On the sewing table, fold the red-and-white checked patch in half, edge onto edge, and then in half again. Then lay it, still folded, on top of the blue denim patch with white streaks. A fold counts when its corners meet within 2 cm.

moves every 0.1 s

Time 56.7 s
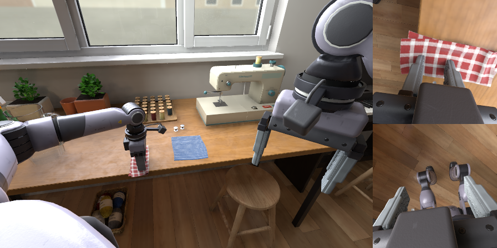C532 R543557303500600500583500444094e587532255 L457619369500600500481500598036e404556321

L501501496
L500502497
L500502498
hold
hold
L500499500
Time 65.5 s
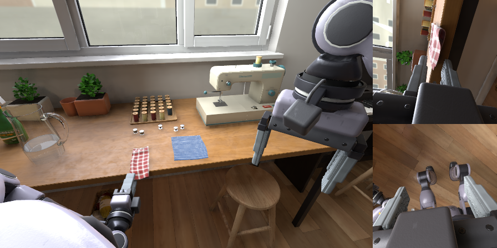C532 R543557303500600500583500444094e587532255 L451620355494503600500600497027e397575306

L501500501500500500500
hold
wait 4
L500500500500500500497
L500499499
hold
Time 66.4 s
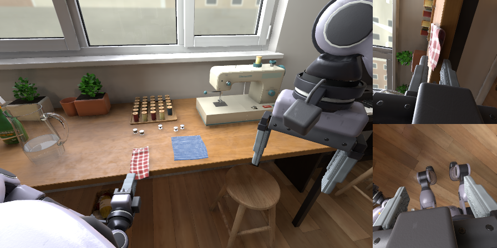C532 R543557303500600500583500444094e587532255 L451620355494503600500600497024e397575306

hold
hold
L500500500500500500497
hold
L500500500500500500497
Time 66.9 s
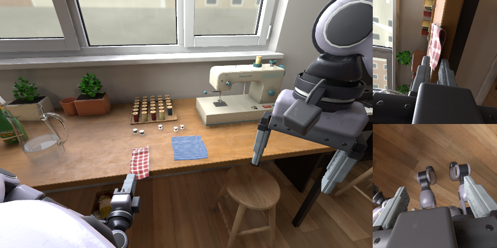C532 R543557303500600500583500444094e587532255 L451620355494503600500600497018e397575306

hold
L500499500500500500497
L500497500
L500495501500500500497
L500495501
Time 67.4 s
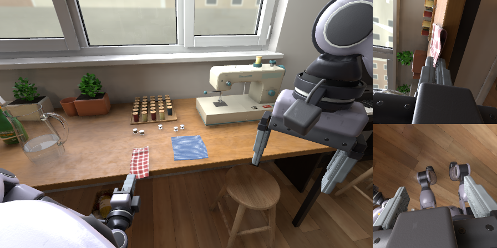C532 R543557303500600500583500444094e587532255 L451619355494503600500600497007e397574306

L500495501500500500497
L499496500
hold
L500500500
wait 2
L500499500500500501500
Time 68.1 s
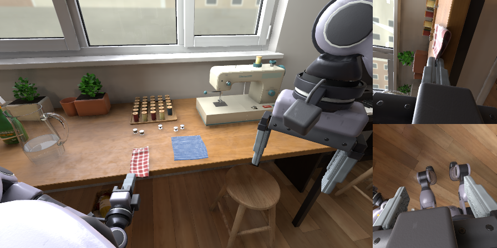C532 R543557303500600500583500444094e587532255 L451617355494503600500600497002e396573306

L500498500499500503500
L500497501498500506500
L501497501498501508500
L501496500498501509500
L500495500497501511500
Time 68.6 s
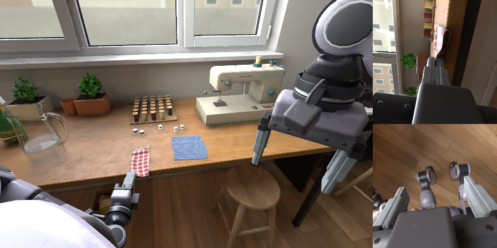C532 R543557303500600500583500444094e587532255 L452616355495506600489599494002e396571307

L500494501497501512500
L500495502497501512500
L500496501498502510500
L499496501498502509500
L500497501499501506500
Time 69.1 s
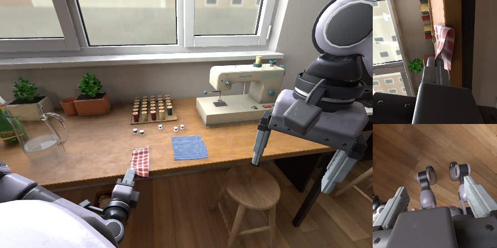C532 R543557303500600500583500444094e587532255 L451614356496509599471595490002e394568308

L500498501499501504500
hold
hold
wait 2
L499500500
L498500500500501501500
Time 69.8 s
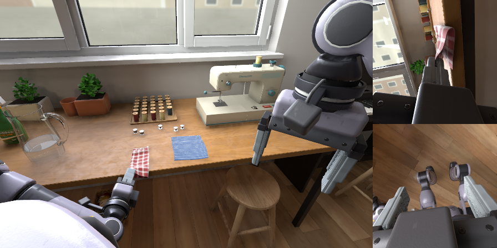C532 R543557303500600500583500444094e587532255 L451613356496510599467594489002e394567308

L497501501500502501500
L497501501500503500500
L497501501
L497500501500502499500
L497501501500502499500
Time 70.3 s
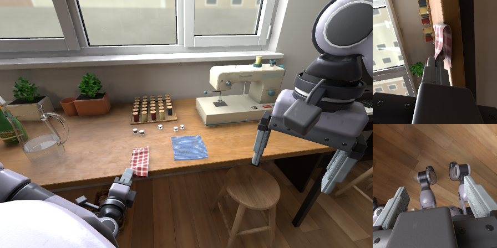C532 R543557303500600500583500444094e587532255 L450613356500510599466594490002e392564307

L497501501500502498500
L498501501500502498500
hold
L499501500500501499500
hold
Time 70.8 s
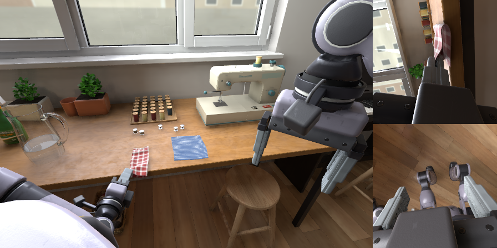C532 R543557303500600500583500444094e587532255 L449614357503510599468594491002e391562307

hold
hold
L500500500500499499500
L499501500501499497500
L499502500501499494500
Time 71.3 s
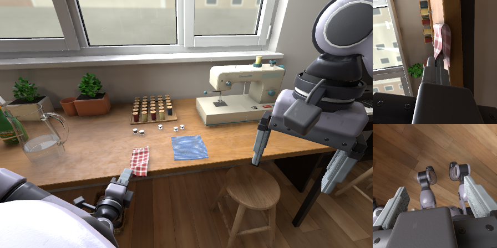C532 R543557303500600500583500444094e587532255 L448614357503509600472596492002e392563307

L499503500502498491500
L500504499502498490500
L500505499502498489500
L499504499503498490500
L499504499503498492500
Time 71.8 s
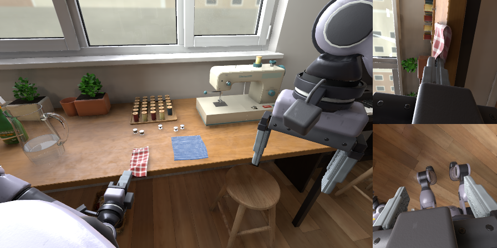C532 R543557303500600500583500444094e587532255 L448616356501505600490599495002e393567306

L500504499502499494500
L500502500501499496500
L500501500
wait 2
L500500500500500500522
hold
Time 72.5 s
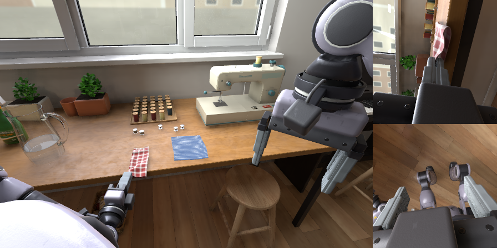C532 R543557303500600500583500444094e587532255 L448617356500503600494600497002e393569306

hold
hold
hold
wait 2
L500498500
hold
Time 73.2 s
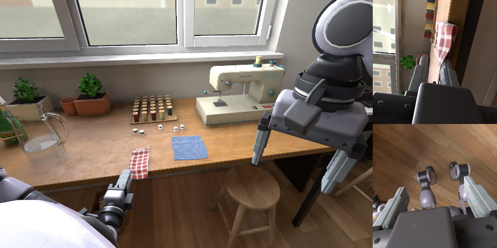C532 R543557303500600500583500444094e587532255 L448617356500503600494600497024e393568306

L500497500
L500498499
hold
L500500498
L501500497
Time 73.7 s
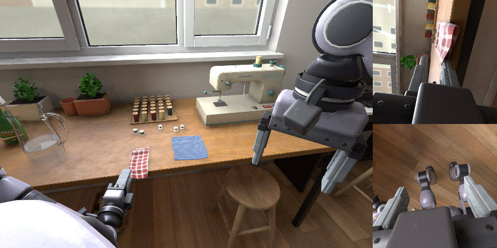C532 R543557303500600500583500444094e587532255 L448616356500503600494600497024e393568306

L501500496500500499500
L502501495
L502502493500499499500
L503502492500498499500
L505503492500498498500
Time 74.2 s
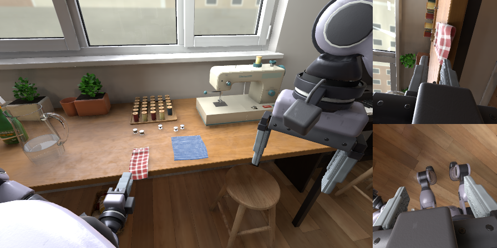C532 R543557303500600500583500444094e587532255 L449617353498503600496600497024e394570306

L506504493500497497500
L508504495500496497500
L508504497500496498500e511513502
L508504499500496499500
L507503501500497500500
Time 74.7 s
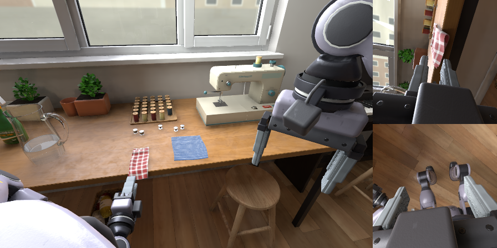C532 R543557303500600500583500444094e587532255 L453619350492504600500600496024e398577306

L505502502500497500500
L503501503
L502501502
hold
hold
L501499500500500499540
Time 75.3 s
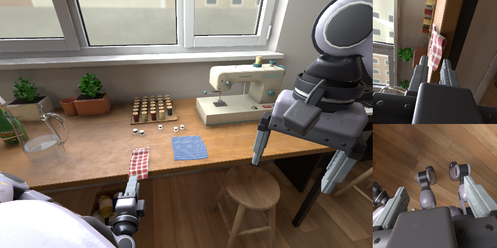C532 R543557303500600500583500444094e587532255 L455620351489503599500600497024e400579306

L500499500499500498540
L500498499498500496540
L500497499498499494540
L500495499497499492540
L500494499496499490525
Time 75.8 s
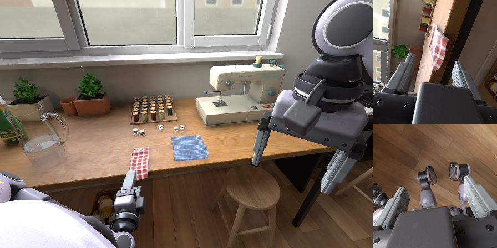C532 R543557303500600500583500444094e587532255 L455618351489508599509599493064e399578306

L500493499496499489500
L500492500495498487500
L500491501494497484500
L500491501494497483500
L500491501494496483500
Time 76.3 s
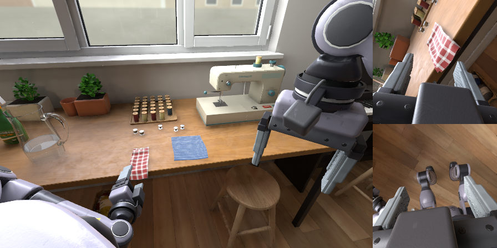C532 R543557303500600500583500444094e587532255 L455613351489521597537592485070e396573307

L500491501493495482500
L500492502493495482500
L499492503494495483500
L499492504494494483500
L500493504494494483500
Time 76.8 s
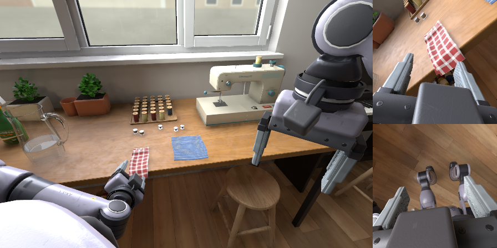C532 R543557303500600500583500444094e587532255 L454609352488536593566572480070e393566307

L500493504494493483500
L500493504493493483500
L500493505493492484500
L500494506493492484500
L499494506494491484500
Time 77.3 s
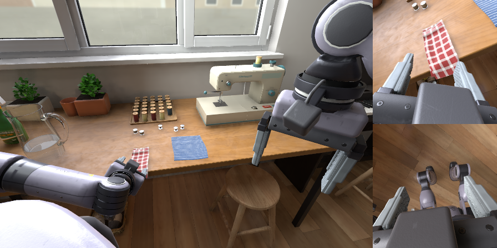C532 R543557303500600500583500444094e587532255 L454606355489550586587547484070e391559308

L499495505494490484500
L499496506493490484500
L499496507493490485500
L499496507493490486500
L500496507493489486500
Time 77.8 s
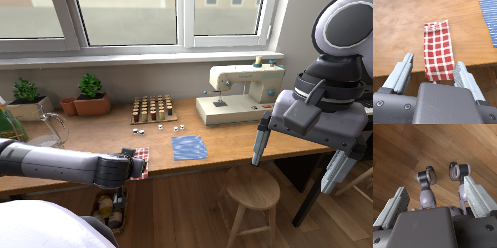C532 R543557303500600500583500444094e587532255 L454604358489562578598522496070e390553309

L500497507494488486500
L500498508494488486500
L499498508493488486500
L499498507493488487500
L499499507493487488500
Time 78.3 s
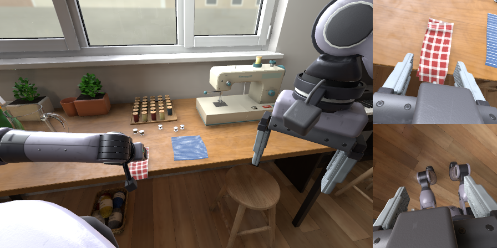C532 R543557303500600500583500444094e587532255 L454602362490574566598496519070e390550309

L500500507493486488500
L500500508494486488500
L499500508494486488500
L499501508493486489500
L500501508493485489500
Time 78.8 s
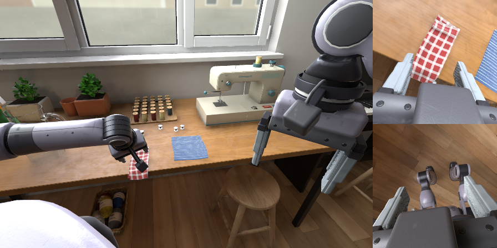C532 R543557303500600500583500444094e587532255 L453602366491583555588481543070e391551310

L500502507493485490500e504504504
L499503507493485490500
L499503507493485491500
L500504507493484491500
L500504507493484491500
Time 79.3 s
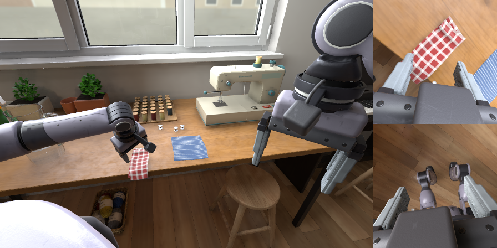C532 R543557303500600500583500444094e587532255 L453604370493591541566473570070e394555312

L500504507493484492500
L499505506492483493500
L500506506492483493500
L499507506493483494500
L499507506493483494500
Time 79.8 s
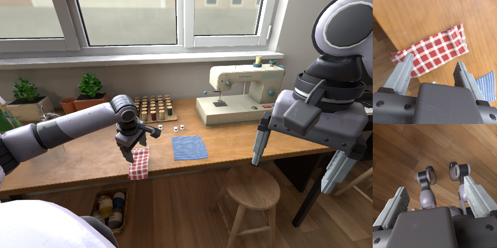C532 R543557303500600500583500444094e587532255 L453607373495597526537478590070e398561315

L500507504493483495500
L500507504493483495500
L500508504492483495500
L499508504492483496500
L500509503493484497500
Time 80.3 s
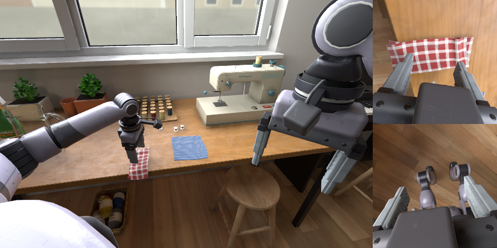C532 R543557303500600500583500444094e587532255 L453611375498599511506489599070e404566317

L500509502494486498500
L500507502495488498500
L500506501495489499500
L500505501496491499500
L500505501497494500500
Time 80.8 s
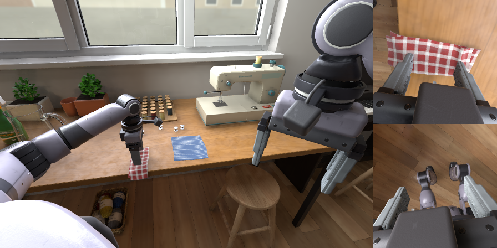C532 R543557303500600500583500444094e587532255 L453615376500600501486499599070e408569319

L500503501498496500500
L500502500499497500500
hold
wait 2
L500501500
L500504500
